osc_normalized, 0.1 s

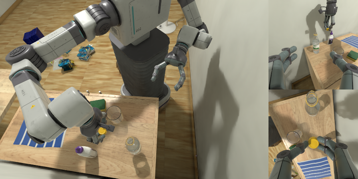R 432 -524 236, 0 0 -100, 58 -82 0, 21, tips 0 -20 145, 12 18 146, -12 18 146. L 439 -202 255, 37 -88 -29, -93 -35 -12, 90, tips 0 54 145, 12 -53 147, -12 -53 147. Camera 654 -462 769, -46 23 -86, 61 79 -11

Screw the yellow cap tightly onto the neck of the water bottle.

[0.092, 0.059, 0.033, -0.004, 0.000, 0.093, 0.90, 0.000, 0.000, 0.000, 0.000, 0.000, 0.000, 0.000, 0.000, 0.000, 0.012, -0.112, -0.076, 0.009, 0.043, -0.001, -0.47, 0.000, 0.000, 0.000, 0.000, 0.000, 0.000, 0.000, 0.000, 0.000]
